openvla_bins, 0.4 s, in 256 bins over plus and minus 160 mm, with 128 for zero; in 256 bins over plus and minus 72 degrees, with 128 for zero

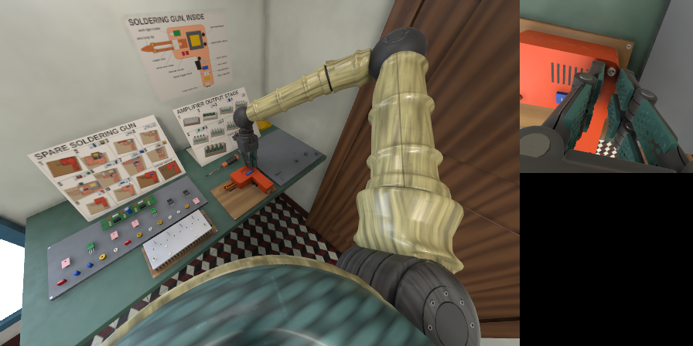R -43 -46 840, 9 76 65, 81 -43 40, 16. Base. Head -27 47. Camera 1455, 0 -68 -73

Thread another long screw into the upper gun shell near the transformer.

131 125 132 128 99 97 1 128 128 128 128 128
